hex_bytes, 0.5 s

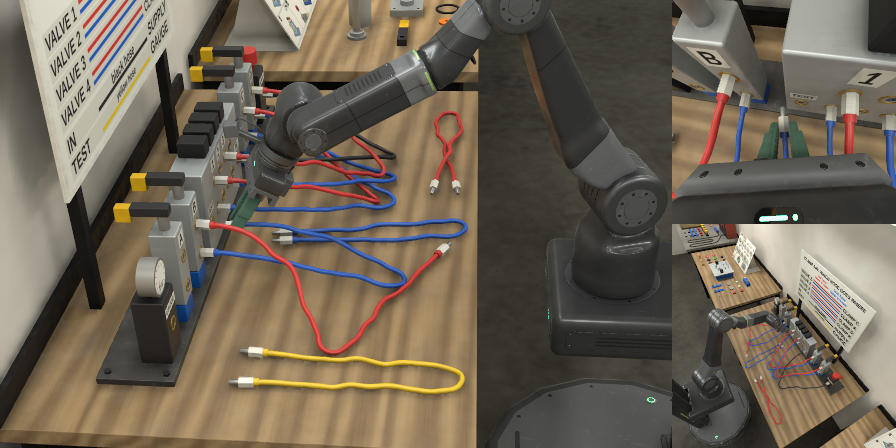R -210 936 1470, -54 84 -7, -13 0 99, 15. Base. Camera 1025, -3 54 84, 100 5 0

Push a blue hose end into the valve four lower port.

897A3439D65B924A3CFFF800800800
